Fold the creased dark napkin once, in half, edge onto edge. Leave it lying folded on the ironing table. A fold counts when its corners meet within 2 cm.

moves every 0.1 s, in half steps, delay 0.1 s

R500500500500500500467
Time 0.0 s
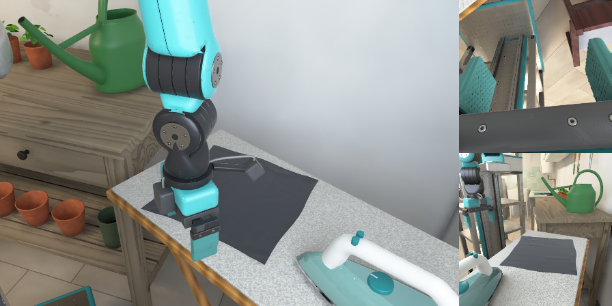C535 R482612357500600500546500411094e473485359

R515502507500502500500
R540504521500506500460
R561512532500510500464
R567522538500512500500
R571534538500514500500
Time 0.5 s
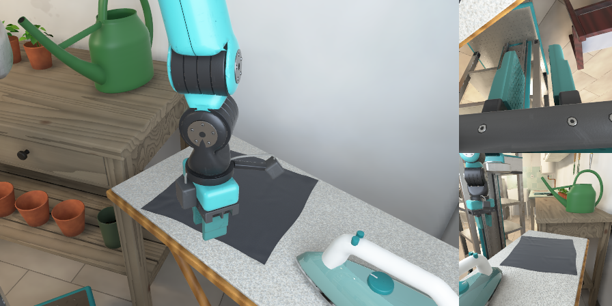C535 R493615363500600500540500408028e476489366

R571542538500514500500
R566550535500512500500
R559558531500512500500
R549562527500512500500
R540560523500512498500
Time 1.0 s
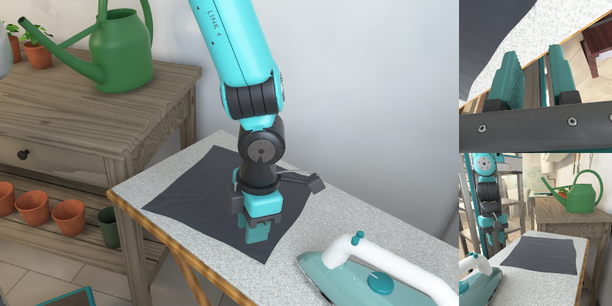C535 R510629372499600500528500404028e482507374

R526544514500508498500
R511520505
hold
hold
R500504500
R505526497504500501500
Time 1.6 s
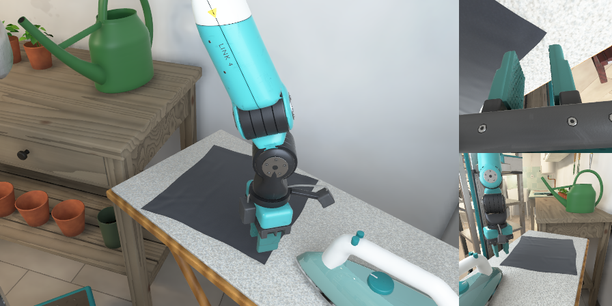C535 R514635374500600500525500403028e482514376

R507548495508502502500
R505556495508502502500
R502550498506500501500
R502540500504500501500
R500528502
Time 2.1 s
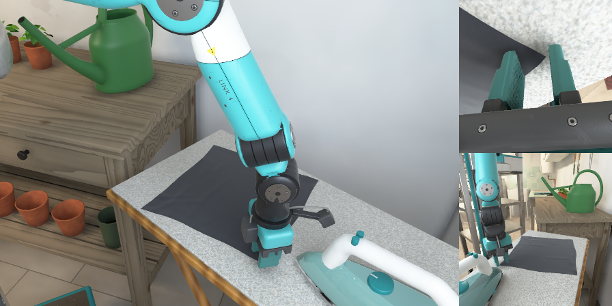C535 R515648373498600505524506403028e482528372

R500520502
R499520504502500500491
R499520506
R498520508504500501482
R497518516
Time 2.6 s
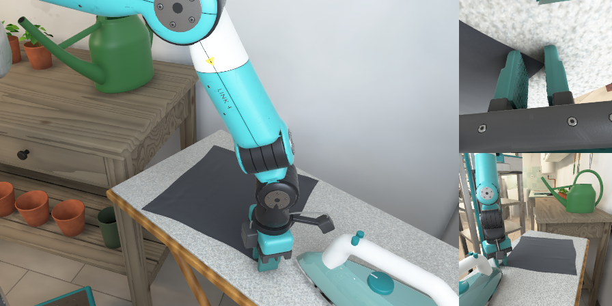C535 R516648372499600504524504403011e482528373

R495518515504500501495
R494518517
R495518513
R495518513502498500500
hold
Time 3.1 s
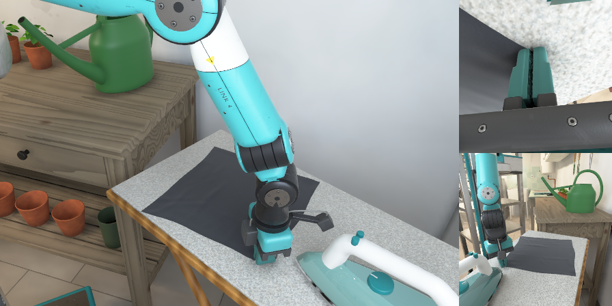C535 R515648374499600505523505403002e482528373

hold
hold
R487490513502484500500
R480464518500468500500
R478440516498462498500
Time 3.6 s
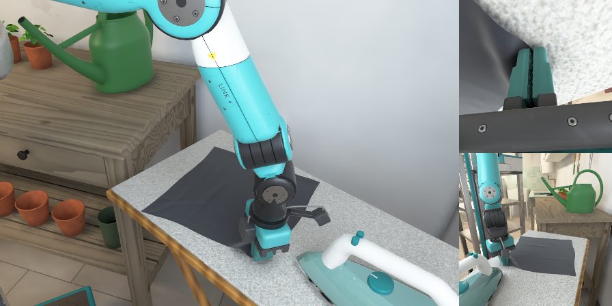C535 R513644377498600505535506407002e482523375

R472438516500462498500
R462442522500462500500
R457452525500462500500
R455460529498462498500
R450468532498464500500
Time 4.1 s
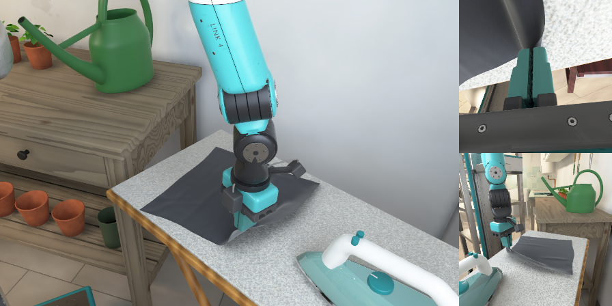C535 R504631382498600504563504423002e482508379

R445476535500462500500
R444484533500462500500
R441492534498462500500
R440498538498462498500
R441506536500464498500
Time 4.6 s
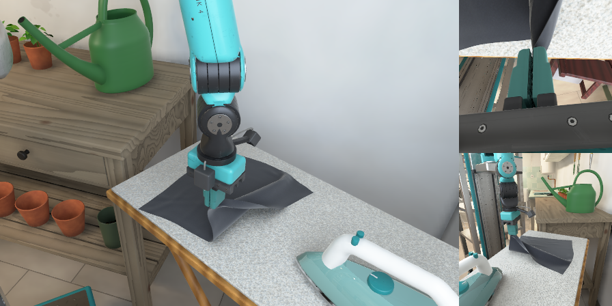C535 R487626392498600502588502453002e480499390

R443512534500464500500
R443516534500462500500
R445522535500462500500
R446528533498462500500
R447532533498462498500
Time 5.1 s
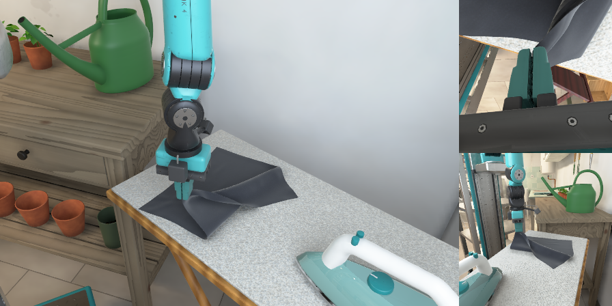C535 R474630401498600501599502484002e479502399

R450536532500464498500
R453542528500462500500
R457548525500462500500
R464548523500466498500
R477530513500478498500
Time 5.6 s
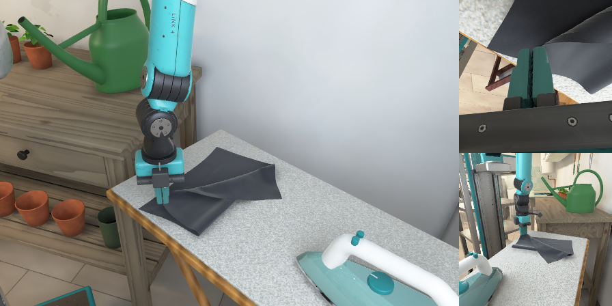C535 R460643409500600500598500522002e475517416

R493510505
hold
R500500500
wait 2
R475508492500506500500
R454514488498510500500
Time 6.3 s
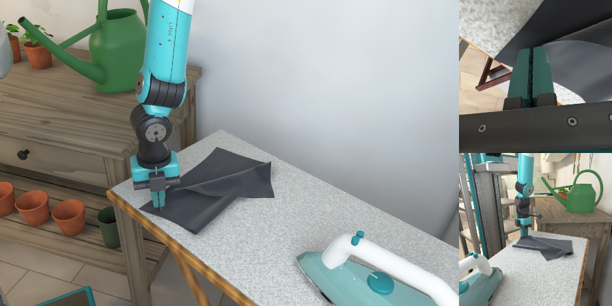C535 R459644410500600500597500525002e475518417

R463512492498508500500
R480506496500504500524
R494502499
hold
hold
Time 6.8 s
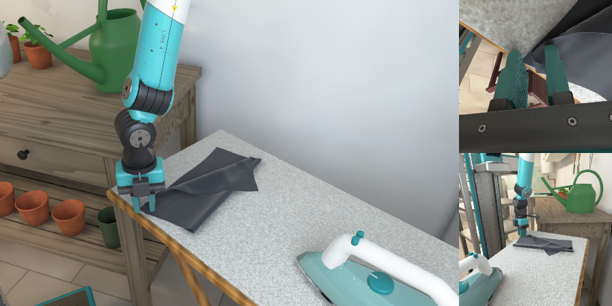C535 R452647408500600500598500519026e474523419

R498500500
R488502497
R477502495
R473502494
R477502495
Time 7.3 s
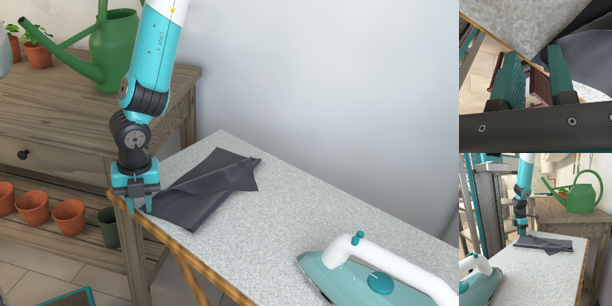C535 R448647407500600500598500520026e473524420

R486500497
R496500499
hold
hold
R500480500
R504460501500502500500
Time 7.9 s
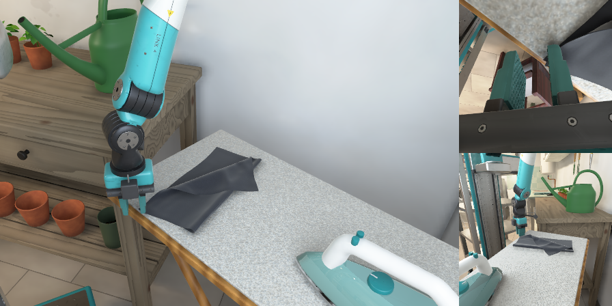C535 R446647407500600500598500520026e473524421

R521446507500512500500
R543440512500524500500
R566450519500530500500
R585466523500534500503
R594478527500534500500
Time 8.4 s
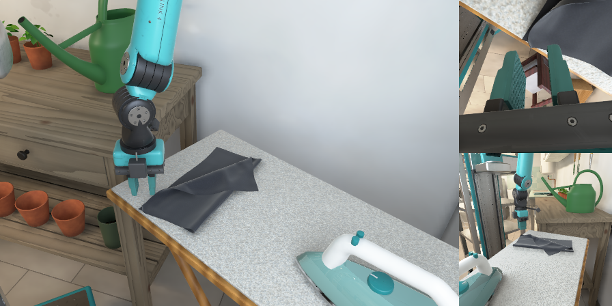C535 R457633410500600500600500502027e474506417

R596486528500534500500
R598492528500534500500
R599496526500534500500
R599500526500534500500
R594504527500532500500
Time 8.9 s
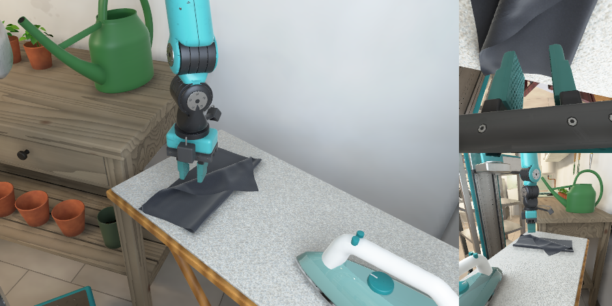C535 R484630417500600500595500469029e475503413

R594506527500532500500
R590508526500532500500
R587508523500530498500
R573508520500526498500
R541506511500514500500
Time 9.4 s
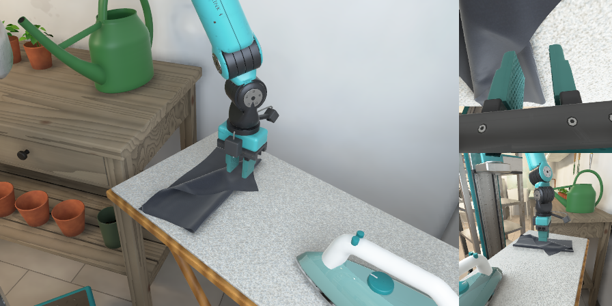C535 R508632424500600500582500443029e477513412

hold
R502500500500500498500
hold
hold
R505528505502500502500
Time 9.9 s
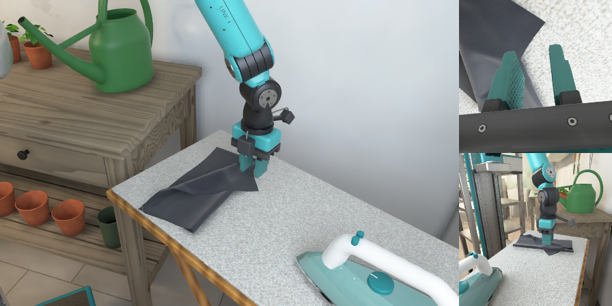C535 R512633425500600500580500439029e477514412

R512556509505500507500
R509564506505500507500
R503554503505500505500
R500542502
R500528500
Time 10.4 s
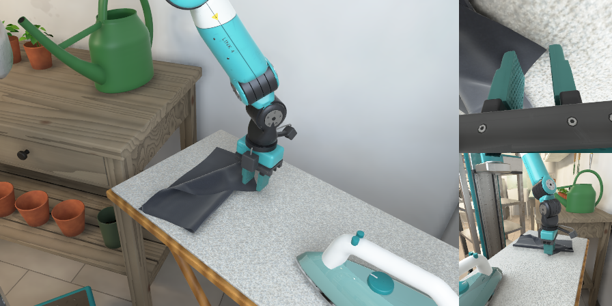C535 R514646426495600503579506439029e477531410

R500512502
R498508502500500500490
R497508503
R492506507502500502483
R490506508
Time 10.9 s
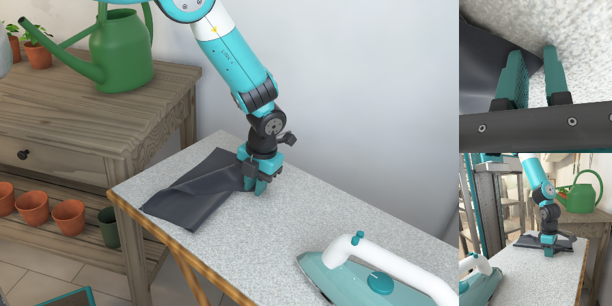C535 R514648426496600503579505439010e477532410

R490506506500500500495
R490506506
R493506505
hold
hold
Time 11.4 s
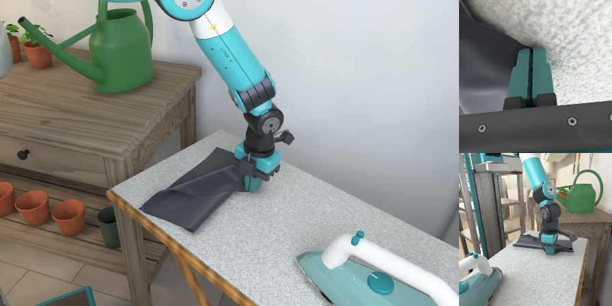C535 R513648428496600503579505439002e476532411

hold
hold
R484482509500508502500
R472454516500518502500
R470432526498524498500
R466428533498528498500
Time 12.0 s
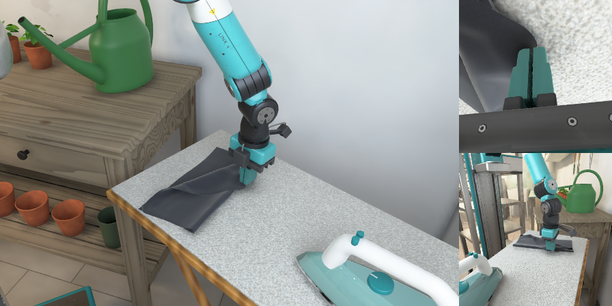C535 R509641430496600504574506432002e476526413

R461430547498530500500
R459436554498530502500
R459446567496530499500
R459466573496528499500
R463500576498528500500
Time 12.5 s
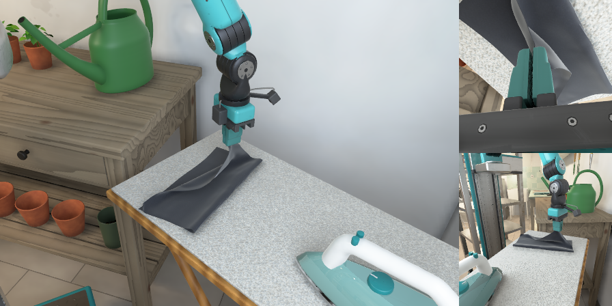C535 R497624447498600502550502413002e468505427

R470530571498530500500
R479558557498530500500
R487574540498528498500
R497576522498526498500
R501568513500522500500
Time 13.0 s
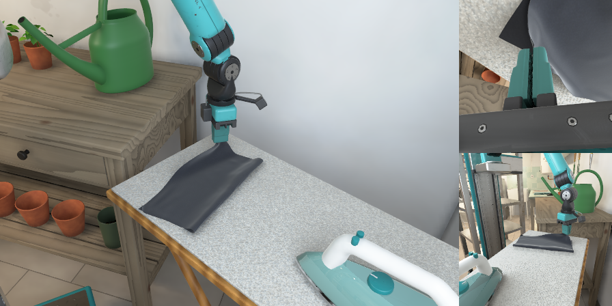C535 R492639461500600500525500403002e463521436

R501542504500512500500
hold
hold
hold
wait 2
R497502514
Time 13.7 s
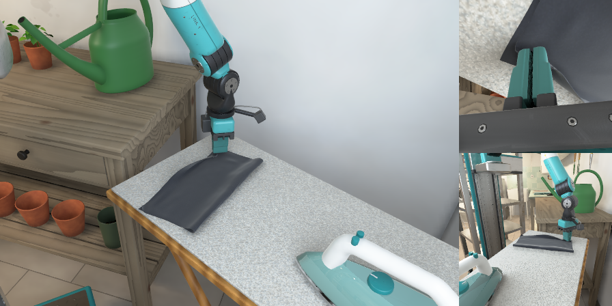C535 R492644461500600500520500402002e462527436

R494504527
R492508525
R497512514
R498512508
R498506510500500500524
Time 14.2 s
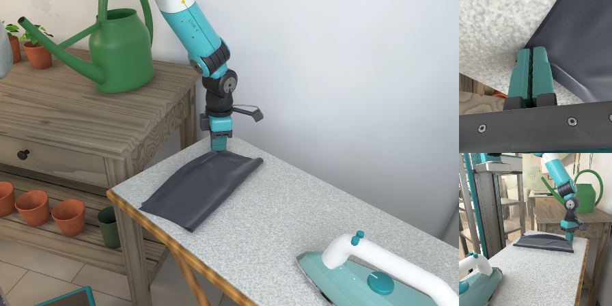C535 R491647466500600500520500402002e460531438

hold
hold
hold
R500500502
R497502512
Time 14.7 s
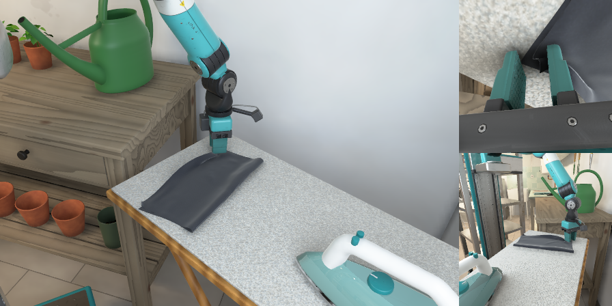C535 R491647467500600500520500402026e459531439

R495504523
R494502525
R495500521
R497500514
hold
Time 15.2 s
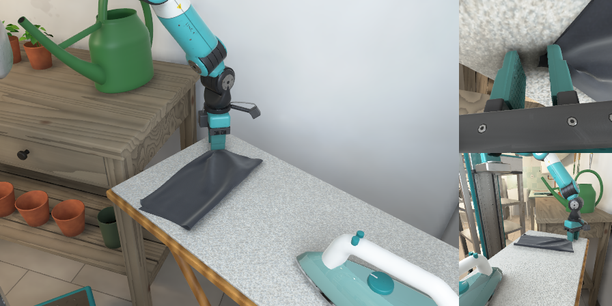C535 R490647473500600500520500402026e457534441

hold
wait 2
R500480500
R500460498500500500515
R497442495
R493436486500500500517
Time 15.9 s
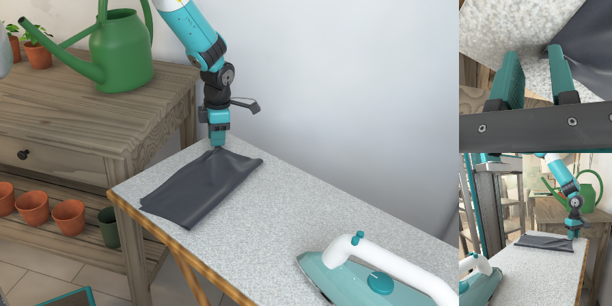C535 R490643473500600500520500402038e458529441

R485432476
R479434467500500500515
R474442459
R474452459
R483474476
